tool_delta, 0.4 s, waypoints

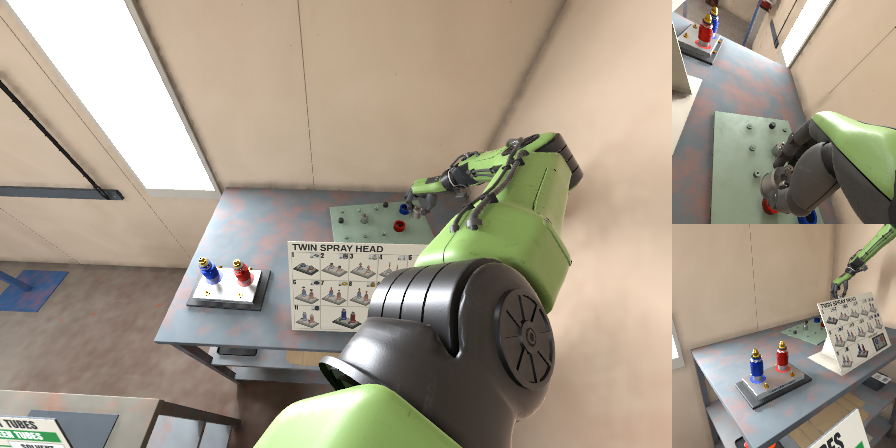R 265 623 585, 0 100 -1, -86 0 51, 24, tips 15 25 125, 24 63 126, 6 64 125, -10 42 58. Base. Head -52 50. Camera 1680, 0 77 64, 100 0 0

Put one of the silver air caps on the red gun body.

R501499493500499500485t501509498i499495499m501497499r500500500 B500500500
